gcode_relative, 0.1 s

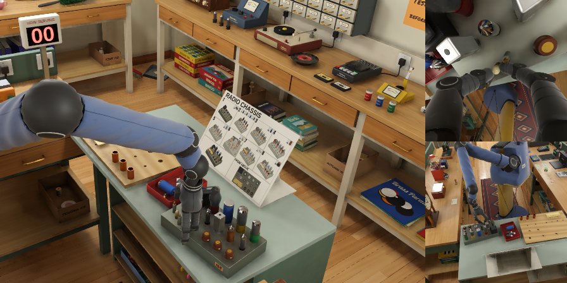R 147 -872 81, 21 9 -97, -94 -25 -23, 37, tips 0 -16 175, 15 14 175, -15 72 178. Base. Camera -1026 -981 1127, 85 3 -53, 8 -99 6

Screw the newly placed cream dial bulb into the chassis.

G91 G1 X0.0 Y0.0 Z0.0 A0.0 B0.0 C0.0 S20.2
M100 (thumb) 0.0 1.0 -0.8
